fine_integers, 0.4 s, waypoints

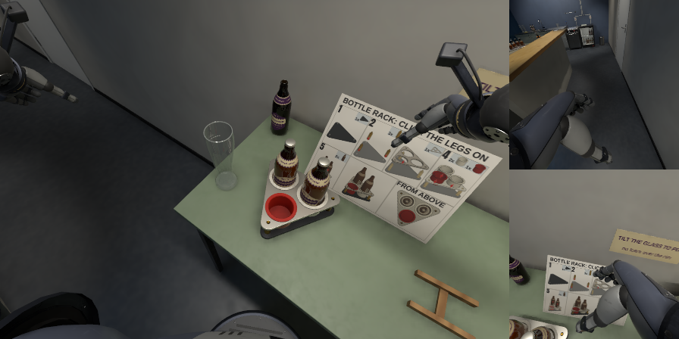R 526 -252 1235, 27 34 -90, 78 -63 0, 89, tips 15 -6 125, 21 97 127, 4 100 126, -12 100 121, -27 97 106. L 525 548 1231, 48 -9 -87, -19 -98 0, 91, tips 15 6 124, 21 -100 125, 4 -99 125, -13 -100 121, -27 -96 106. Base. Head 9 54. Camera 118 8 1599, 58 9 -81, 15 -99 0
52629,-25204,123503,-26061,-12430,-5913,8948,1499,-568,12457,2077,9746,12668,351,10014,12576,-1216,10030,12123,-2731,9717,10599,52495,54797,123126,29824,-2909,7821,9065,1499,612,12445,2126,-9970,12545,423,-9936,12520,-1303,-9972,12135,-2676,-9629,10631,0,0,0,1540,9499

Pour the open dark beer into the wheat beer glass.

52929,-24876,123427,-26087,-12441,-5842,8913,1490,-568,12455,2097,10194,12483,350,9996,12577,-1212,10034,12119,-2796,9984,10460,52695,55186,122849,29806,-2894,7767,9109,1503,610,12447,2053,-9958,12547,444,-9947,12525,-1300,-9988,12132,-2749,-9967,10448,9299,597,1348,1537,9497
